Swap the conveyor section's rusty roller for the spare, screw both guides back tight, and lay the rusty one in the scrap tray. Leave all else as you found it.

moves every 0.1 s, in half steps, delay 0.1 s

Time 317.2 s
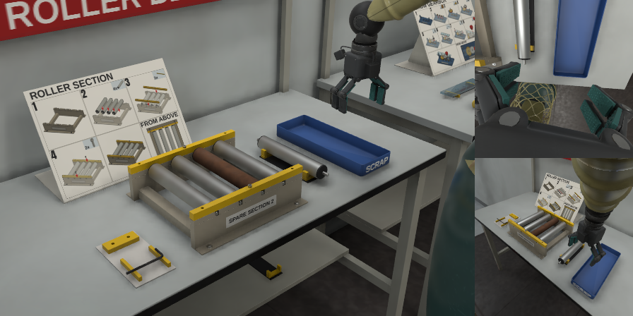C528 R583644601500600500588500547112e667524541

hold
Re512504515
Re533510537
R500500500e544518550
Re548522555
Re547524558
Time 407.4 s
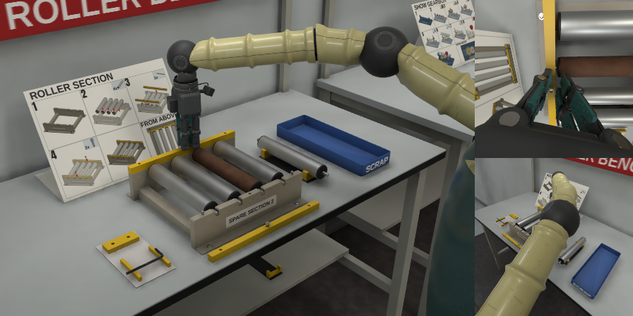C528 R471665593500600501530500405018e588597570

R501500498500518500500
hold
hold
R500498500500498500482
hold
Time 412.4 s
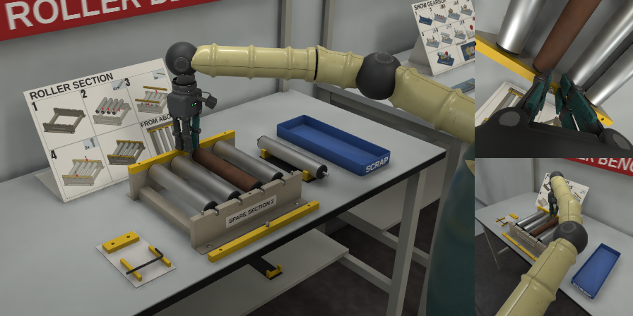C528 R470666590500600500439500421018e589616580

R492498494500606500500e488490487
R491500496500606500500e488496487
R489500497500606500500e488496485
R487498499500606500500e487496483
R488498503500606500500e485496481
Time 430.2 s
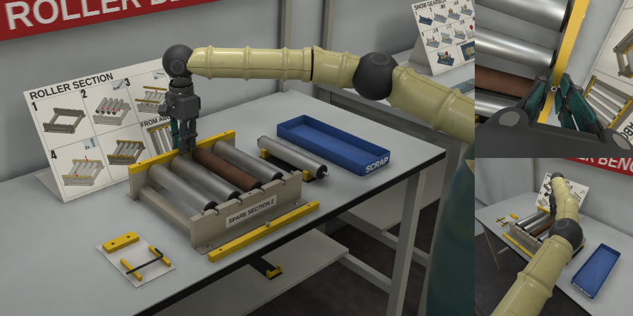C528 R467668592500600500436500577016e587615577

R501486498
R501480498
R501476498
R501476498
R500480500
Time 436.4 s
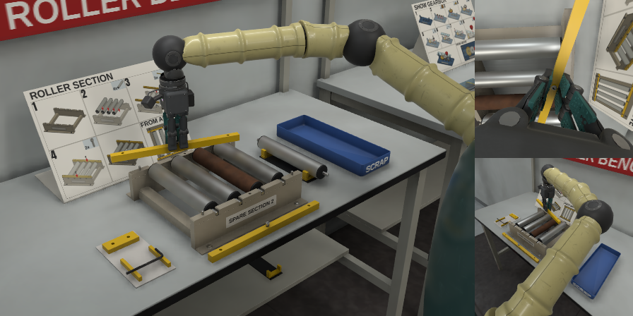C528 R463659577500600500470500595016e582600600

R478498417500560500500e468480459
R478500419498560501500e470482458
R478500419498560501500e470482456
R480498416500560500500e469482452
R480498416500560500500e470480450
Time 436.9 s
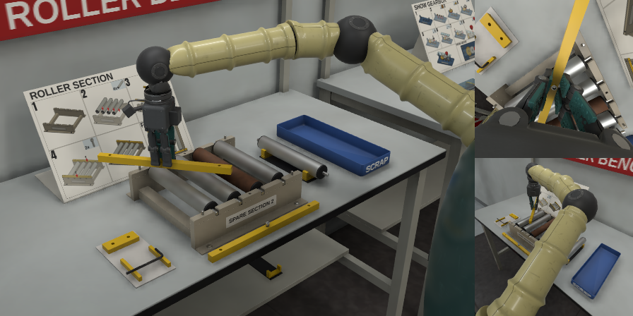C528 R457659555500600500526500597016e573595588

R478500419500560500500e470482448
R480506427501554502500e471486454
R483516436501546502500e475494461
R491538457498532501500e479508477
R494560479498518501500e486520493
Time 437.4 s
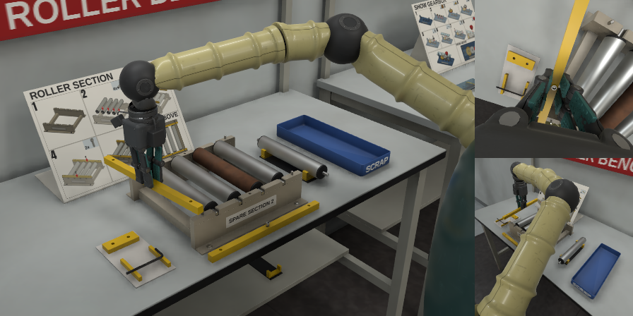C528 R452660534500600501571500571016e565591575

R498580492e486532504
R499584498500502500500e488538507
R501576498e488538509
R502562499
R502544499
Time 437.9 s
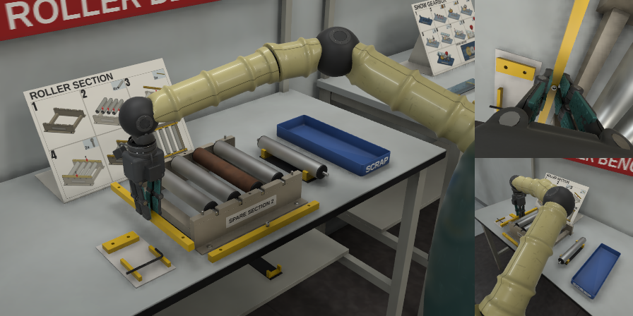C528 R451680531500600500577500564016e561600575

R500528500
R500516500
R501510502
R501506502
hold
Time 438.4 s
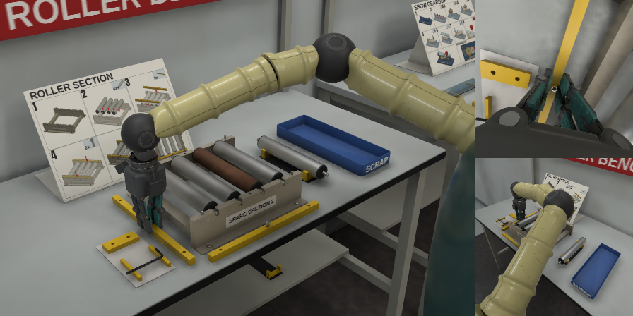C528 R451688531500600500576500564016e560603575

hold
R500502500500500500528
hold
hold
hold
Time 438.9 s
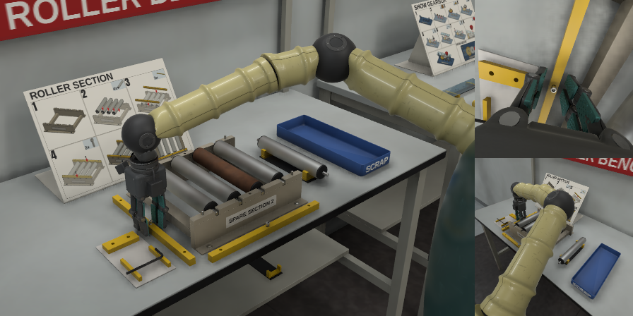C528 R451688532500600500576500565044e560603576

R501494498
R499476498
R500454500e506484500
R502428499e510474499
R502410501e513460494
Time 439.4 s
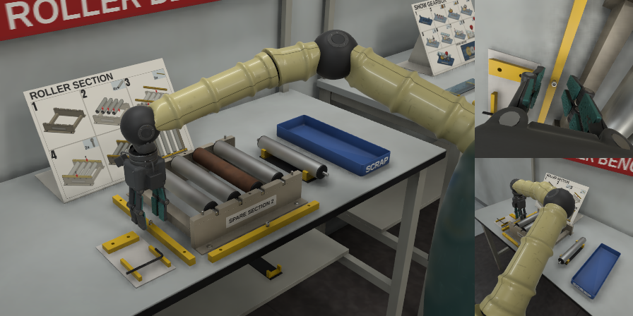C528 R451682531500600500576500565044e560601575

R505404505e517456493
R513412511e523458502
R530434525e532464520
R544454542e546468540
R562476560e561476558
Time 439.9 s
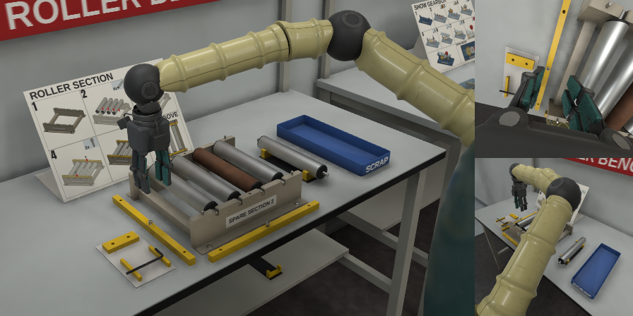C528 R456660535499600500576500565044e567590577

R575490571e572480570
R582496575e579484572
R582496575e581488570
R584496575e582490565
R584498575e582492561
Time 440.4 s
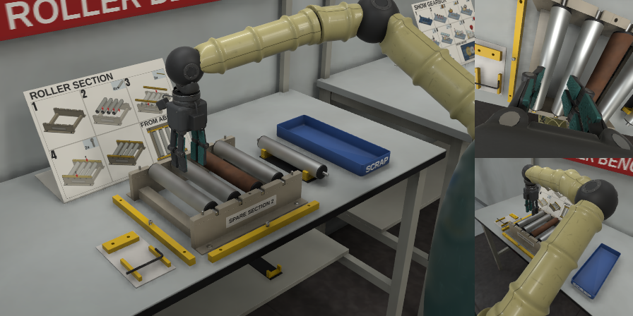C528 R476657554499600500576501565044e586584594

R580498574e583496556
R572504570e576502550
R555518550e553508537
R532532529e527514524
R512536513
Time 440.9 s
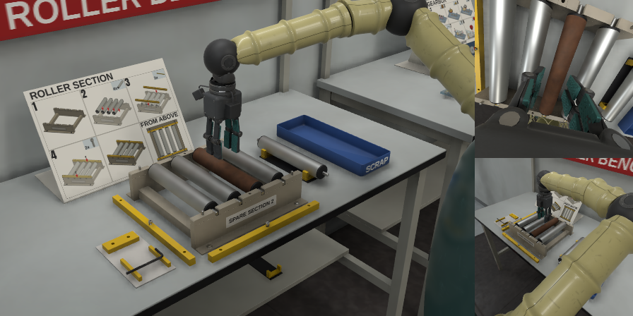C528 R495659571499600500576501565044e607584609

R503532503
hold
R499504498
hold
hold
hold
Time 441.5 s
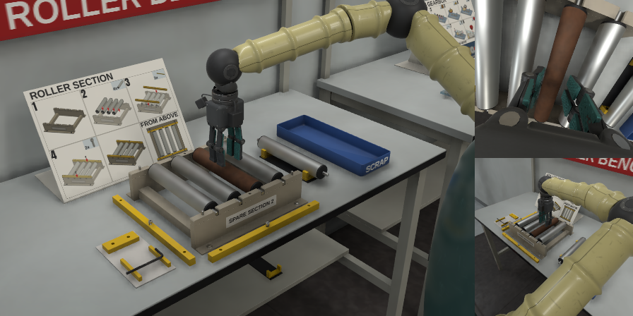C528 R496665572500600500576500565044e608586610

hold
hold
hold
R499500498500500500512
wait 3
R500504500
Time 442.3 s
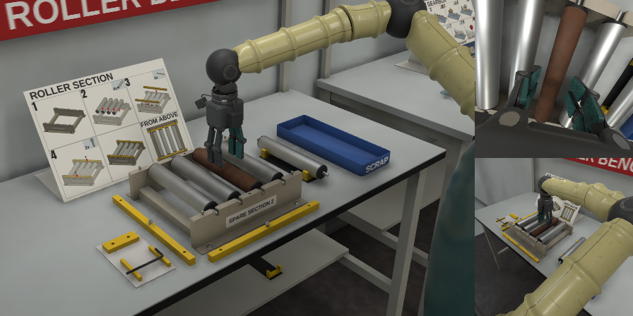C528 R496665572500600500576500565056e608586610

R500514500
R500526500
R500538500e496518507
R502542499e494522508
R502538499e493518506
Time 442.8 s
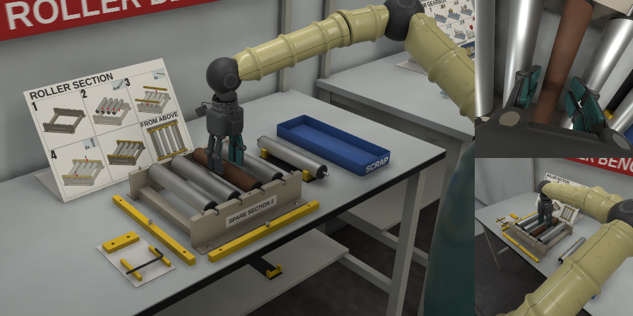C528 R496671572500600500576500565056e607588611

R499528498e495512503
R499516498
R500508500
hold
hold
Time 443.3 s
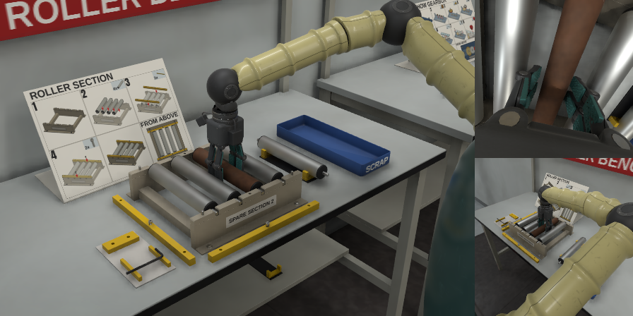C528 R496677572500600500576500565056e606591612

R499500498
hold
R500500500500500500460
R500500500500500500460
R500500500500500500460
R499500498500500500490
R499492498500500500490
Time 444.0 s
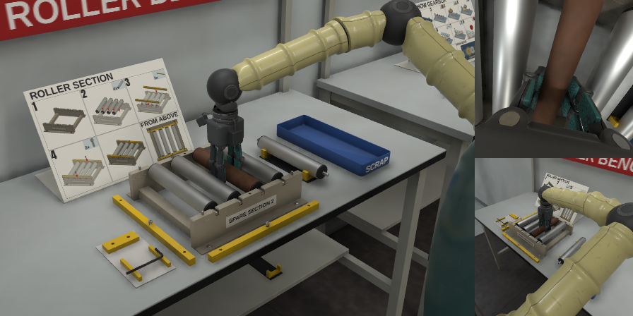C528 R496677572500600500576500565041e606591612

R499478498500500500490
R499456498
R499436498e511478495
R505428503e516478498
R511436511e523478500
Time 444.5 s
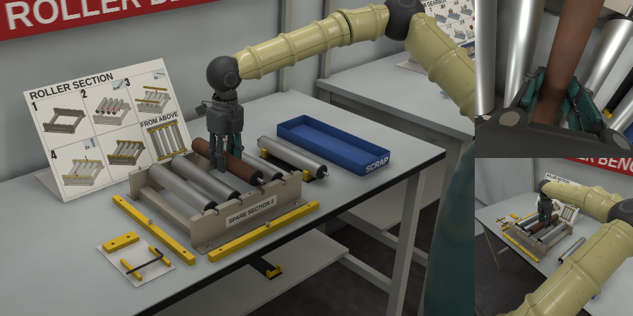C528 R496669572500600500576500565040e607588611

R527450524e537482509
R548468539e555490520
R566484555500502500500e575498532
R576492567e584506535
R581496570e588510536
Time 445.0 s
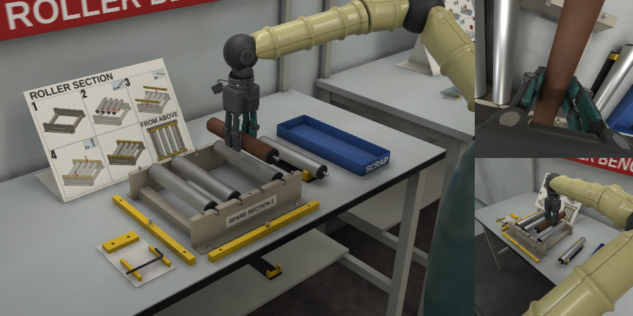C528 R508658582499600500577500564040e620584615

R580498568499502498500e587512533
R580498568e586514529
R580500568e590516526
R580498568e591518523
R583496569e590520519
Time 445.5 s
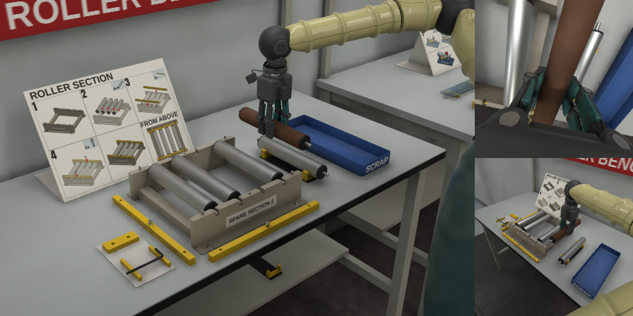C528 R527658599499600500577501563040e644588624

R581496570502502499500e589522516
R579496570e587526514
R579496570499502498500e586528510
R581498570499502498500e583528507
R580498568e582532505
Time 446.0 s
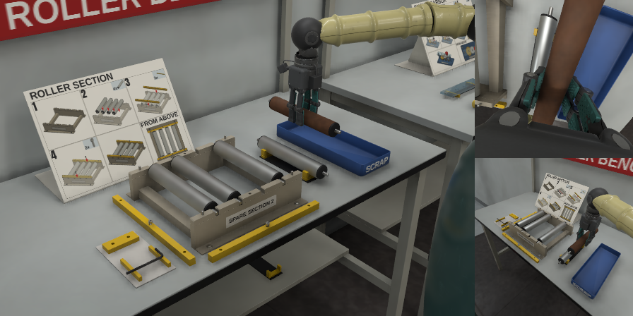C528 R551658620499600500578501562040e669595628

R578496566
R570504560502502499500
R557520549
R536542534
R517564518e514532507
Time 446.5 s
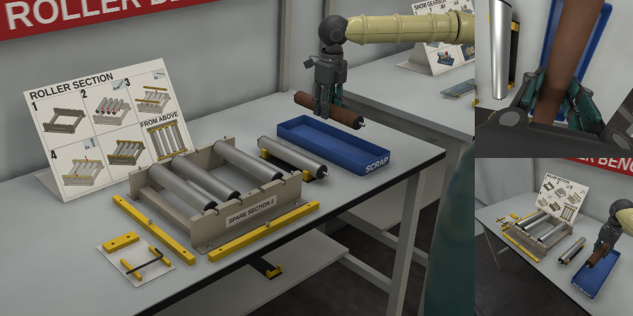C528 R570662636499600500579501561040e689603629

R506566507e506532509
R502554501
R499530498500500500500
R499510496
R499498498
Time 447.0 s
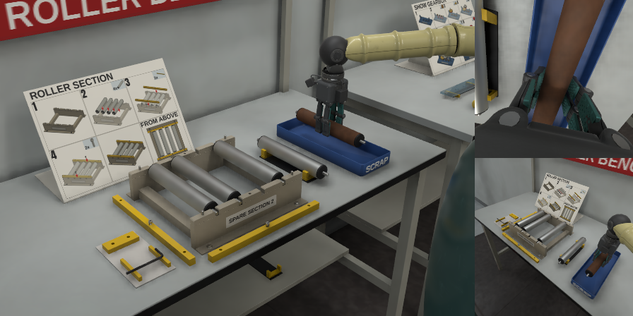C528 R571676638500600500579500561040e691610630

hold
hold
R499508498
R499522498
R499536498
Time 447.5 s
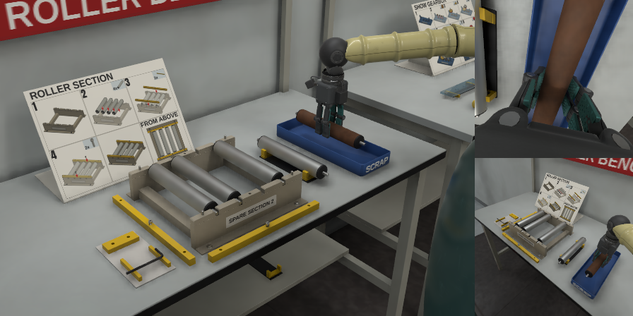C528 R571678638500600500579500561040e691610630

R499542498
R499536498
R502524499
R502514499
R499508498
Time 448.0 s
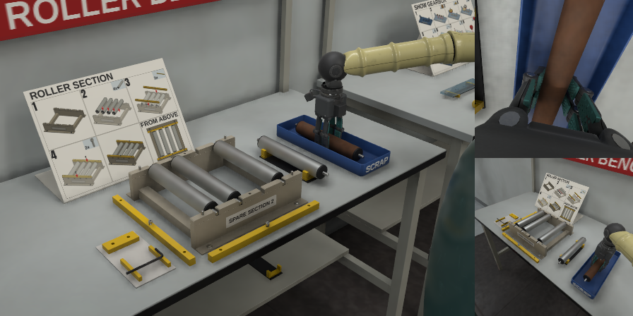C528 R571687638500600500579500561040e690612631

R499502498
R499500498
hold
hold
R499502498500500500524
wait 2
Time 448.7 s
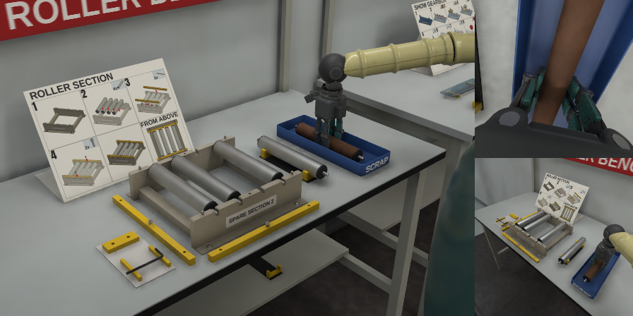C528 R571688638500600500579500561043e690612631

hold
R500488500e504506501
R500472500
R499450498
R497424497
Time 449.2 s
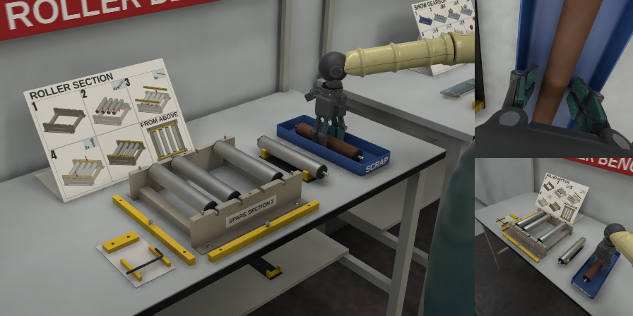C528 R571686638500600500579500561065e691613631

R492414492
R483424484e486474495
R469446469
R453468455
R439482442500498500500
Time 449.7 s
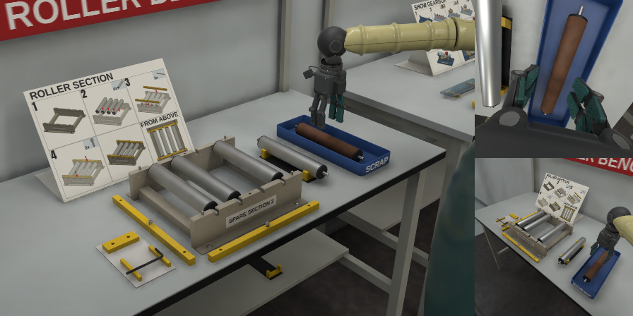C528 R568667634500600500579500561065e688606630

R431492434500496500500e430470500
R428498430e423476500
R426500431500498500500e416474496
R432506438e424476493
R445516449e441490497
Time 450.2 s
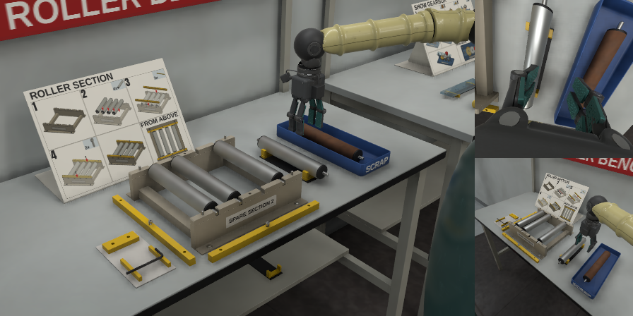C528 R549665617500600500578499563065e668597629

R466526468499498502500e463500500
R486530487e484506502
R499522496e497508503
R501510498500500500500e501506502
hold
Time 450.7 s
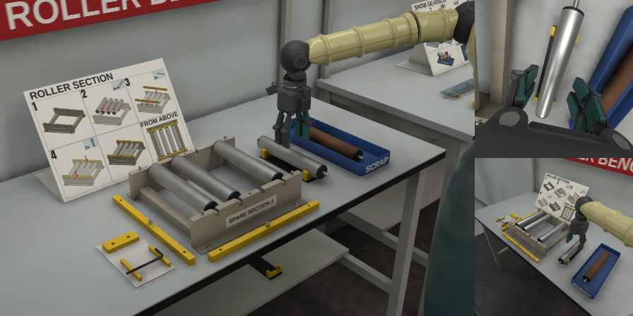C528 R541671610500600500577500564065e659596629

hold
hold
R500512500
R498526501
R496542501
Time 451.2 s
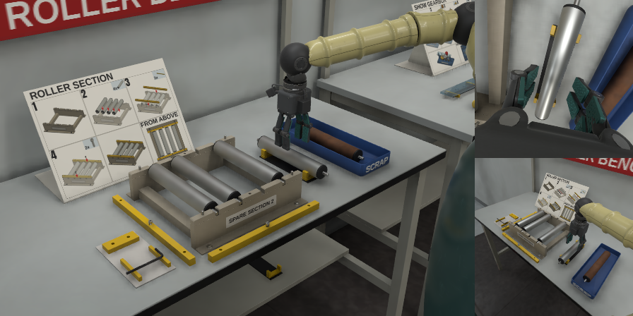C528 R541673610500600500577500564065e659597629

R497552503e492522508
R499550502
R500540500
R499526498
R499516498
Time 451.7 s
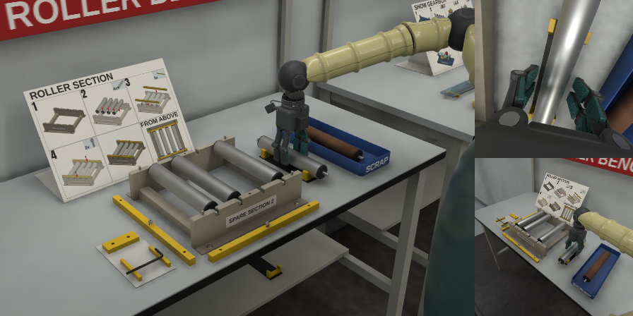C528 R541685610500600500577500564065e657601630

R500508500
hold
hold
hold
R499500498500500500460
R499500498500500500460
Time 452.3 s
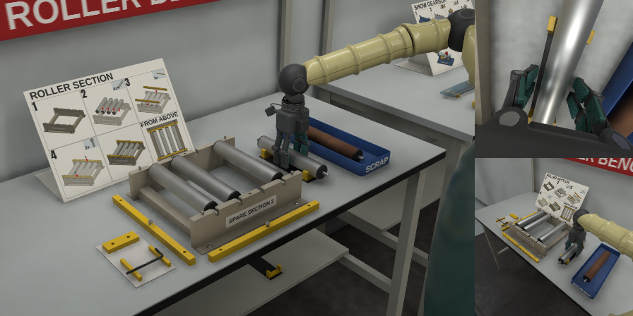C528 R541687610500600500577500564065e656601631

R500500500500500500460
R500498500500500500460
R500498500500500500490
R500498500500500500490
R500488500500500500490
R500470500
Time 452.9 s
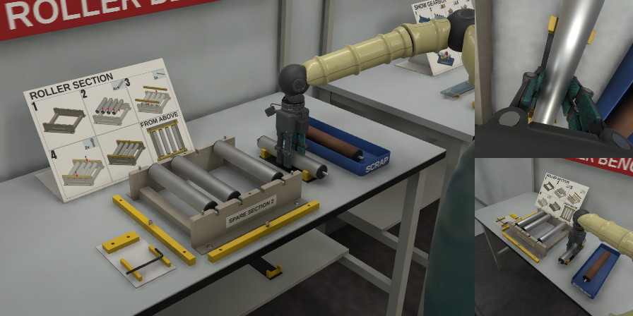C528 R541687610500600500577500564041e656601631

R499444498e509486495
R499418498e512478493
R497408497e510470489
R494410493e503466487
R481426482e484468486
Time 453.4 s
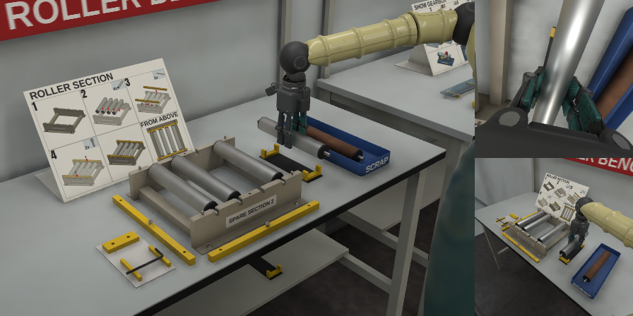C528 R541669610500600500577500564041e659597629

R463446469
R444470453
R428486439e420476480
R419496430e409484479
R419498429e408484475
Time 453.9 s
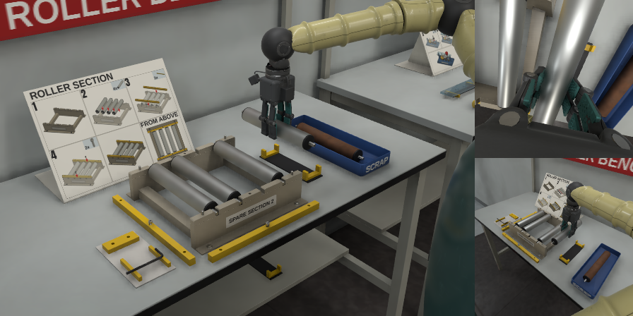C528 R527660599500600500577500564041e646589624

R419496429e409484470
R418496427e410486466
R419498429e412490464
R419500430e413494461
R433510441e425500466
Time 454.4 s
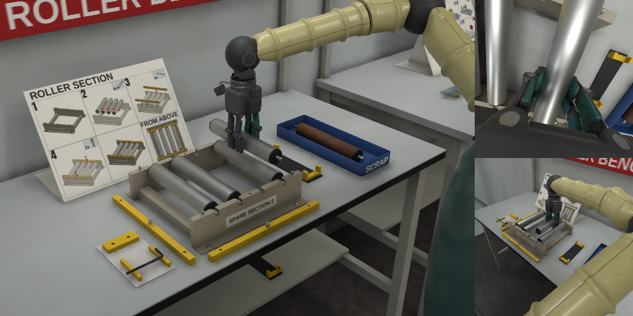C528 R505660580501600500577500564041e621585616

R454524459e447508479
R475534478e469514492
R492538492e486516502
R499532498
R501518502
